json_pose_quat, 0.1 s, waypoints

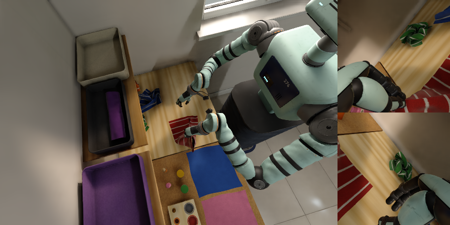R 443 -135 130, 0 0 -100, 100 9 0, 20, tips 12 22 104, 18 56 106, 3 54 105. L 467 64 172, 0 0 -100, -100 9 0, 0, tips 12 -33 105, 18 -38 104, 3 -41 105. Base. Camera 575 254 955, -4 -40 -92, -97 24 -7
{"right": {"position": [0.443, -0.135, 0.130], "rotation": [0.003, 0.676, 0.737, 0.000], "gripper": 0.020, "thumb": [0.012, 0.022, 0.104], "index": [0.018, 0.056, 0.106], "middle": [0.003, 0.054, 0.105]}, "left": {"position": [0.467, 0.064, 0.172], "rotation": [0.002, -0.674, 0.738, -0.001], "gripper": 0.000, "thumb": [0.012, -0.033, 0.105], "index": [0.018, -0.038, 0.104], "middle": [0.003, -0.041, 0.105]}, "base": [0.000, 0.000, 0.000]}

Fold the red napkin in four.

{"right": {"position": [0.424, -0.112, 0.097], "rotation": [0.000, 0.693, 0.721, -0.002], "gripper": 0.034, "thumb": [0.012, 0.016, 0.104], "index": [0.018, 0.062, 0.105], "middle": [0.003, 0.063, 0.105]}, "left": {"position": [0.467, 0.065, 0.171], "thumb": [0.014, -0.044, 0.101], "index": [0.017, -0.033, 0.102], "middle": [0.004, -0.037, 0.104]}}
